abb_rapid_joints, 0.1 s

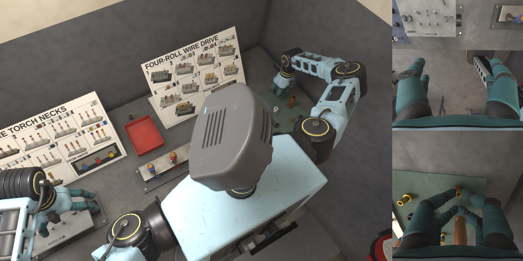R joints 74 71 -108 68 -82 58 -100, 438 -535 26, 0 0 -100, 9 -100 0, 5, tips 18 -9 130, 19 13 131, -19 6 130, -19 -4 130. L joints 63 125 -43 141 -62 92 -66, 244 373 333, 0 0 -100, 0 -100 0, 112, tips 19 66 131, 19 -66 131, -19 -66 131, -19 66 131. Torso joints 781. Base. Camera -88 165 1079, 45 -23 -86, -49 -87 -2
T_ROB_R: MoveAbsJ [74.2,70.6,-107.7,67.5,-82.0,57.7,-99.7], vmax, fine, tool0;
T_ROB_R: g_MoveTo 5.0;
T_ROB_R: Set_thumb [18.4,-8.6,130.2];
T_ROB_R: Set_index [18.6,12.6,130.6];
T_ROB_R: Set_middle [-18.6,6.1,130.0];
T_ROB_R: Set_ring [-18.6,-4.3,130.3];
T_ROB_L: MoveAbsJ [62.8,124.6,-43.0,141.5,-61.9,92.4,-66.2], vmax, fine, tool0;
T_ROB_L: g_MoveTo 111.7;
T_ROB_L: Set_thumb [18.6,66.1,131.0];
T_ROB_L: Set_index [18.6,-66.1,131.0];
T_ROB_L: Set_middle [-18.6,-66.1,131.0];
T_ROB_L: Set_ring [-18.6,66.1,131.0];
Set_torso [781.0];
Set_base [0.0,0.0,0.0];

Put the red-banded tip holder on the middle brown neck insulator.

T_ROB_R: MoveAbsJ [74.5,71.0,-107.6,68.1,-82.2,58.0,-99.5], vmax, fine, tool0;
T_ROB_R: g_MoveTo 0.0;
T_ROB_R: Set_thumb [18.4,4.3,124.0];
T_ROB_R: Set_index [18.6,-8.5,119.9];
T_ROB_R: Set_middle [-18.6,-13.9,118.9];
T_ROB_R: Set_ring [-18.6,15.9,118.9];
Set_base [-0.1,0.0,0.0];
